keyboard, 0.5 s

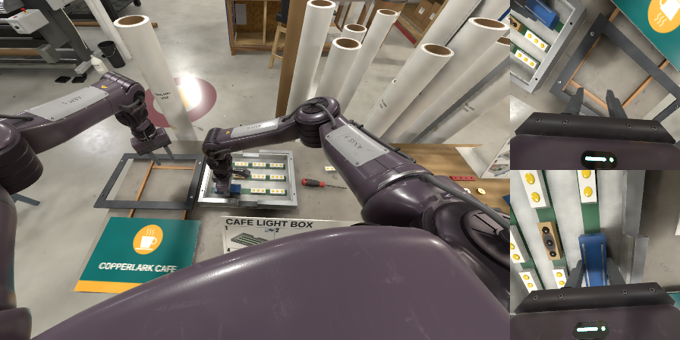R -116 668 330, -1 100 0, -4 0 -100, 40. L -353 542 395, 6 99 -9, -85 0 -52, 42. Base. Head -17 57. Camera 1578, 0 84 54, 100 0 0

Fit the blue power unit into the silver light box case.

R> f5 x10
